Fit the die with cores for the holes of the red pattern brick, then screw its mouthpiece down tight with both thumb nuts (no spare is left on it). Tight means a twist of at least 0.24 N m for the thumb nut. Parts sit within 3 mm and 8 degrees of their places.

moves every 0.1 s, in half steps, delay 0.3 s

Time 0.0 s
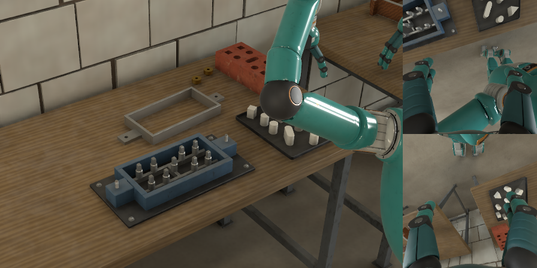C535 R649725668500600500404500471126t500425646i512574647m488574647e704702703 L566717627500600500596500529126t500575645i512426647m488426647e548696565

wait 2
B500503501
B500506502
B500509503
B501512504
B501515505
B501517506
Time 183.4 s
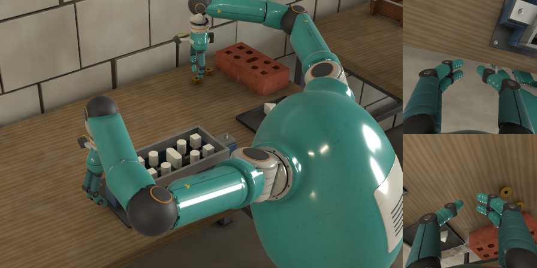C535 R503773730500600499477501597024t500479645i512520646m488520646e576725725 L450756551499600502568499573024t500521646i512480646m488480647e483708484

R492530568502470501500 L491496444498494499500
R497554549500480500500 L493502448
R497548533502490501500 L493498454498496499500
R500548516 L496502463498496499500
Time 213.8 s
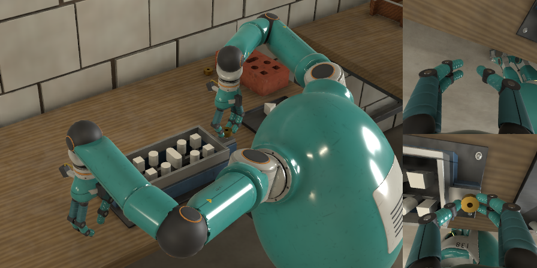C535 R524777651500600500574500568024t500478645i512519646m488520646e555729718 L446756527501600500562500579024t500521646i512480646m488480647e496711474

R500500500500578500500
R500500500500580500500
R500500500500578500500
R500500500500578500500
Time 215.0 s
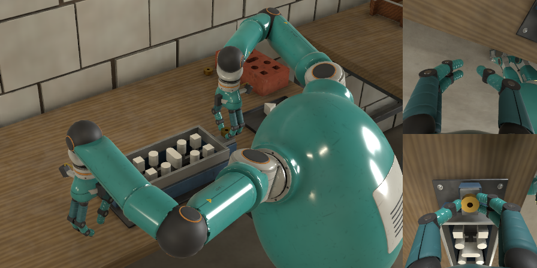C535 R524777651500600500560501420024t500478645i512519646m488520646e556724718 L446756527501600500562500579024t500521646i512480646m488480647e496711474

Rt500503499i500498499m500498499
Rt500499500i500501500m500501500
Rt500498500i500502500m500502500
R500500500t500497500i500503500m500503500
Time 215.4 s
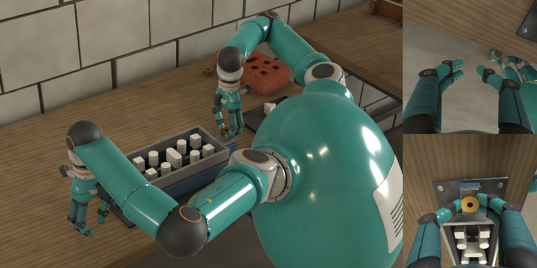C535 R524777651500600500559500419025t500478645i512520646m488520646e555729718 L446756527501600500562500579024t500521646i512480646m488480647e496711474

Rt500497500i500503500m500503500
Rt500498500
Ri500502500m500502500
Ri500502500
hold
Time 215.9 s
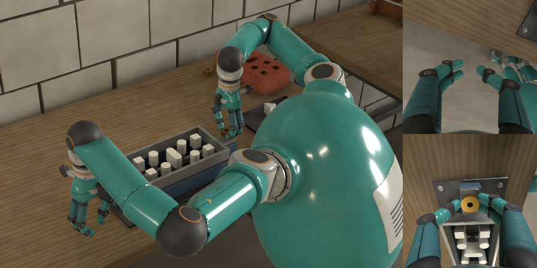C535 R524777651500600500559500420032t500474646i512523646m488524646e555729718 L446756527501600500562500579024t500521646i512480646m488480647e496711474

Rm500501500
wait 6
Rt500498500i500502500m500502500
R500500497500496500500
R500500497500482500500
R500500497500462500500
R500500500500432500500
R500500500500406500500
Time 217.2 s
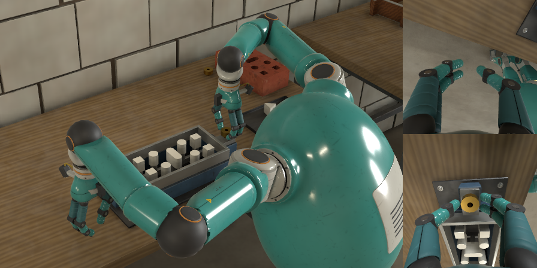C535 R524777651500600500560500420037t500472646i512526646m488527646e554729718 L446756527501600500562500579024t500521646i512480646m488480647e496711474

R500502500500396500500
R500502500500394500500
R500500500500394500500
R500500500500394500500e497508497
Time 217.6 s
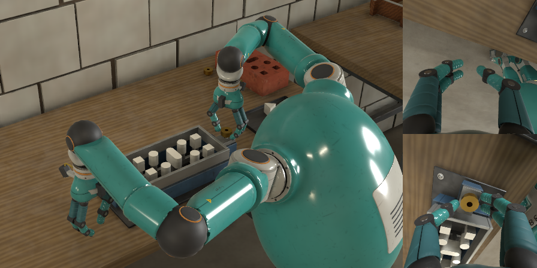C535 R524777651500600500590500457038t500472646i512527646m488527646e554731718 L446756527501600500562500579024t500521646i512480646m488480647e496711474

R500500500502394501500
R500500500502392501500e500494500
R500500500500392500500e504486501
R502498501500394500500
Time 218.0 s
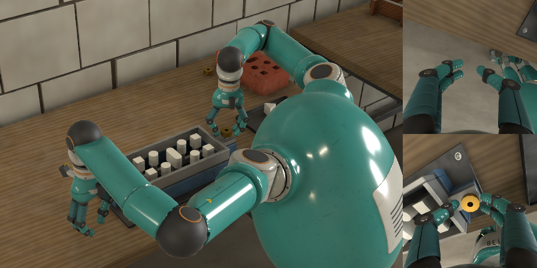C535 R524777651500600500594500533038t500472646i512527646m488527646e553734718 L446756527501600500562500579024t500521646i512480646m488480647e496711474

R500498500500394500500
R500500500501392498500
R499500502500394500500e502488501
R500500500500394500500e506480502
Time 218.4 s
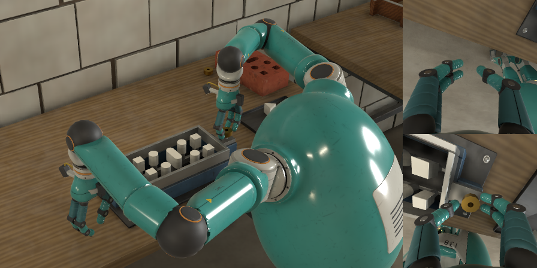C535 R524777651499600500533500594038t500472646i512527646m488527646e553734718 L446756527501600500562500579024t500521646i512480646m488480647e496711474

R500500500502394501500
R500500500500392500500
R500504500500392500500e499508502
R500500500500394500500e503484503
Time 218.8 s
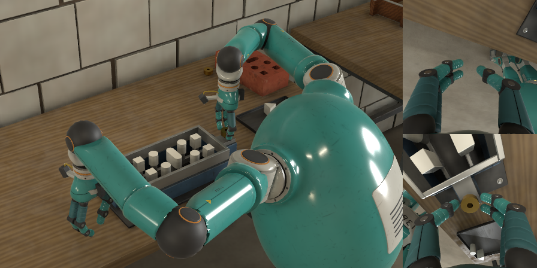C535 R524777651500600500465500594038t500472646i512527646m488527646e553733718 L446756527501600500562500579024t500521646i512480646m488480647e496711474

R500498500500394500500
R500496500500392500500
R500502500500394500500e497512497
R500500500500394500500
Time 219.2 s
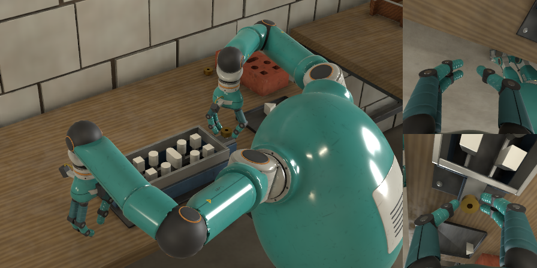C535 R524777651500600500405500532038t500472646i512527646m488527646e553733718 L446756527501600500562500578024t500521646i512480646m488480647e496711474

R500500500500394500500
R500502500502398501500
R500502500502422501500
R500500500501452498500e497500497
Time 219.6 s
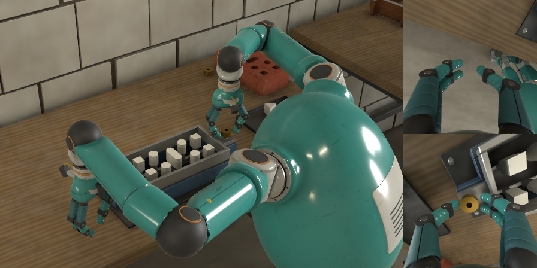C535 R524777651500600500411500454038t500472646i512527646m488527646e553736718 L446756527501600500562500579024t500521646i512480646m488480647e496711474

R500500500501478498500
R500500500500492500500
hold
hold
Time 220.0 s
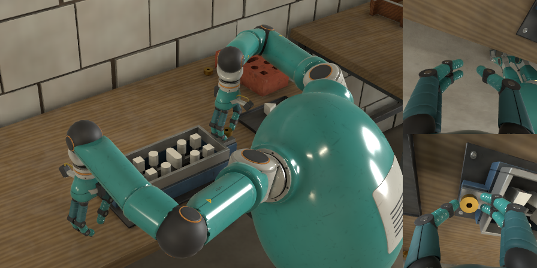C535 R524777651500600500442500419038t500472646i512527646m488527646e552738717 L446756527501600500562500579024t500521646i512480646m488480647e496711474

Rt500504500i500496500m500496500
Rt500505500i500495500m500495500
Rt500505500
Rt500500499i500495500m500495500
Rt500499500i500495500m500495500
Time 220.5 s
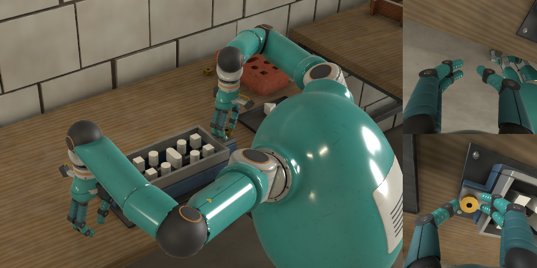C535 R524777651500600500445500416035t500473646i512525646m488526646e552737717 L446756527501600500562500579024t500521646i512480646m488480647e496711474

R498500499i500495500m500495500
Ri500495500m500495500
Ri500495500m500495500
R500500500500504500500t500503500i500499500m500499500
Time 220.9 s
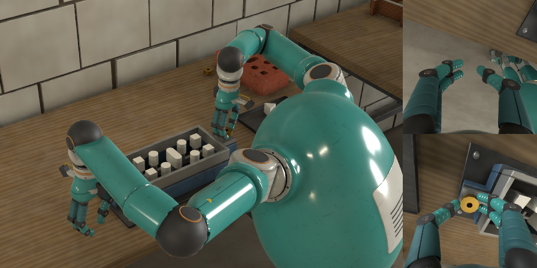C535 R524777651500600500445500417029t500474646i512520646m488520646e552737717 L446756527501600500562500579024t500521646i512480646m488480647e496711474

R502500501500518500500t500507498i500497499m500497499
R502500501500538500500t500511497i500495498m500495498
R500500500500568500500i500493497m500492497
R498500499500594500500t500506498i500495498m500494497
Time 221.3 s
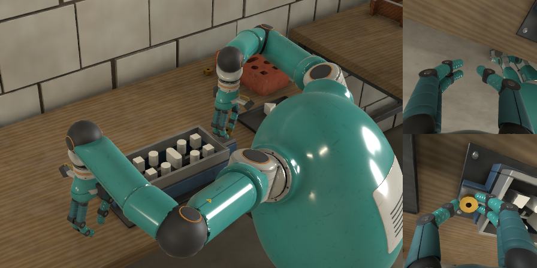C535 R524777651500600500444500417027t500473646i512517647m488518647e552737717 L446756527501600500562500579024t500521646i512480646m488480647e496711474

R500500500500604500500
R500498500500606500500i500496499m500494498e506480502
R502498501500608500500
R503498500499608502500
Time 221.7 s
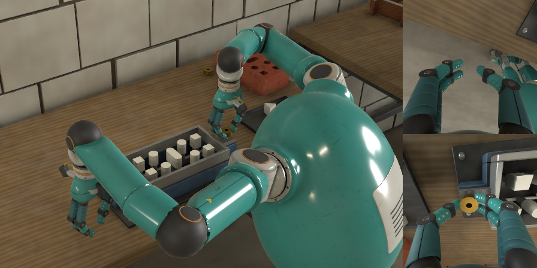C535 R524777651500600500413500451025t500475645i512517646m488518647e552736717 L446756527501600500562500579024t500521646i512480646m488480647e496711474

R502500501499608502500
R500500500498606499500i500495498m500492498e503482503
R501498498498606499500t500507498i500494497m500491497
R501498498500606500500t500506498i500495498m500492497
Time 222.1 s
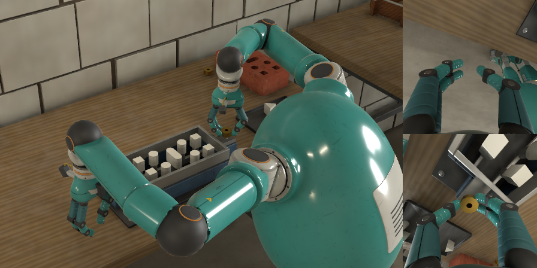C535 R524777651499600500404499529025t500476645i512517647m488519647e553733718 L446756527501600500562500579024t500521646i512480646m488480647e496710474

R501498498500606500500t500507498i500494498m500491497
R501498498500608500500i500493498m500490497
R501498498500608500500e504482501
R503498497499608502500t500507498
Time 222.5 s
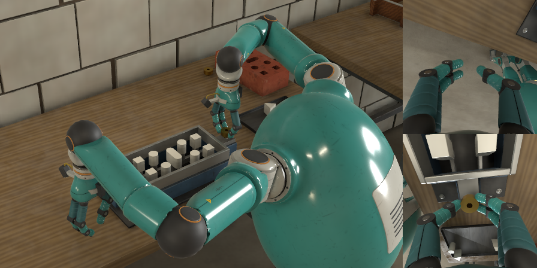C535 R523777651500600500452500588024t500476645i512517646m488519647e554730718 L446756527501600500562500579024t500521646i512480646m488480647e496711474

R501498496499606502500
R500498497500606500500
R500498497500608500500e503482500
R500498497499608502500
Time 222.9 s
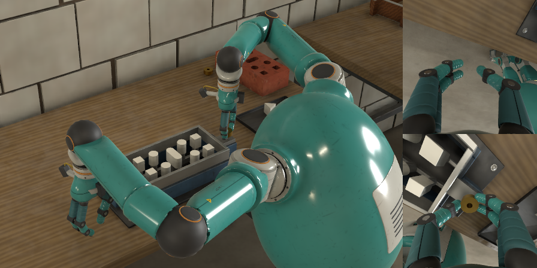C535 R523777651500600500530500595024t500476645i512517646m488519647e555727718 L446756527501600500562500579024t500521646i512480646m488480647e496711474

R500498497499608502500
R498498496499606502500
R498498496499606502500e501484498
R498498496499606502500
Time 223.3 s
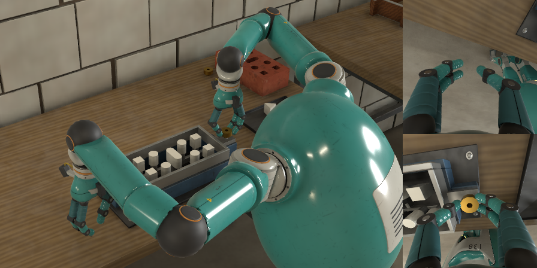C535 R524777651500600501589500546024t500476645i512517646m488519647e556724718 L446756527501600500562500579024t500521646i512480646m488480647e496711474

R497498497500606500500
R497498497499606502500
R497498497499608502500e504482498
R496498499499608502500
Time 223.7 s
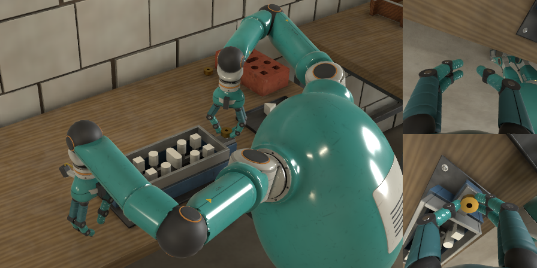C535 R524777651500600500595500469024t500476645i512517646m488519647e556721718 L446756527501600500562500578024t500521646i512480646m488480647e496711474

R496498499500606500500
R496498499500602500500
R497498500500576500500
R497498500499548502500
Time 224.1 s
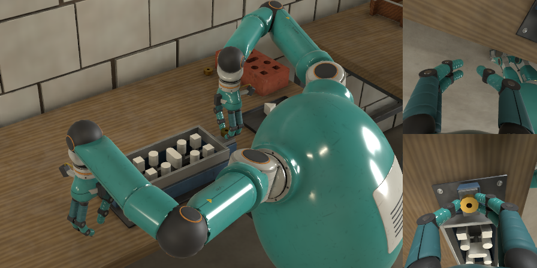C535 R524777651500600500544500410024t500476645i512517646m488519647e557718718 L446756527501600500562500579024t500521646i512480646m488480647e496711474

R497498500499524502500
hold
hold
Rt500506498i500495498m500493497
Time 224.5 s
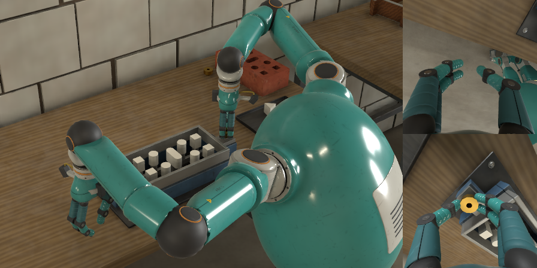C535 R524777651500600500489500401024t500476645i512516646m488518647e557717718 L446756527501600500562500579024t500521646i512480646m488480647e496711474

Rt500502499i500498499m500498499
Rt500499500i500501500m500501500
Rt500498500i500502500m500502500
Rt500497500i500503500m500503500
R499500502t500496500i500504500m500504500
Rt500496500i500510500m500507500
Rt500499500i500508500
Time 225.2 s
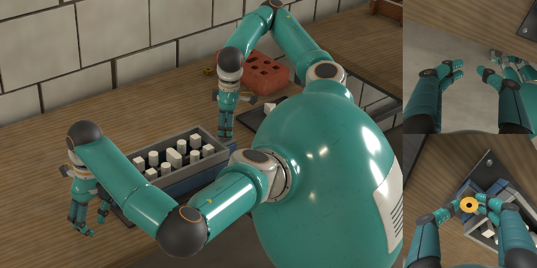C535 R524777651500600500485500401028t500474645i512519647m488520647e557717718 L446756527501600500562500579024t500521646i512480646m488480647e496711474

Rt500501500i500505500
hold
R500500500500496500500
R500500500500482500500e498494499
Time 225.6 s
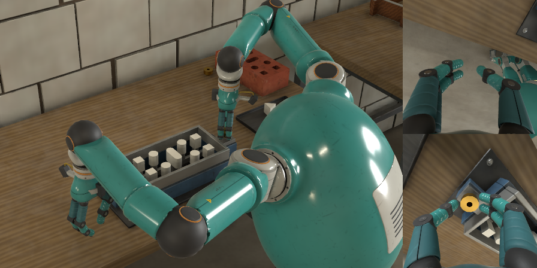C535 R524777651500600500485500401039t500470645i512526647m488526647e558717718 L446756527501600500562500579024t500521646i512480646m488480647e496711474

R500500500502462501500 Le500500500
R500498500503432500500e497506500
R498494499500406500500 Le504486498
R500508500500396497500e495522503
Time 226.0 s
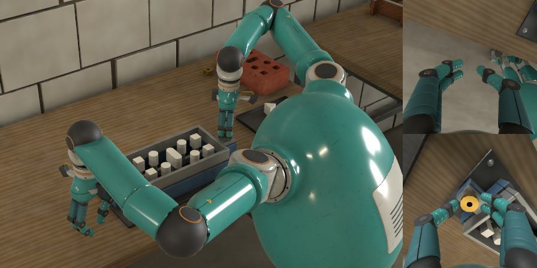C535 R524777651499600499491499400039t500471645i512527647m488528647e558716718 L446756527501600500562500579024t500521646i512480646m488480647e496712474

R500504500500394500500
R498494499500394503500
R501502498500392500500
R500500500500392500500
